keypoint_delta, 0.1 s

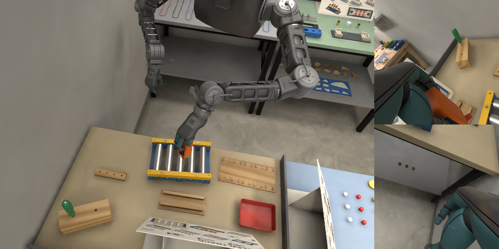R -91 1127 1166, 21 90 37, -45 43 -78, 23, tips 15 20 124, 15 73 126, 6 43 74, -10 40 66. L 47 911 650, 0 100 -3, 65 2 76, 36, tips 15 -20 125, 24 -70 125, 8 -70 126, -10 -43 56. Base. Camera 1211, 5 78 63, 100 -6 0

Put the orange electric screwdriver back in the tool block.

R500500500502498503498502496t500500500i500500500m500500500r500500500 L526493445492500486507500511t505460486i498519494m498520492r500500500 B500500500
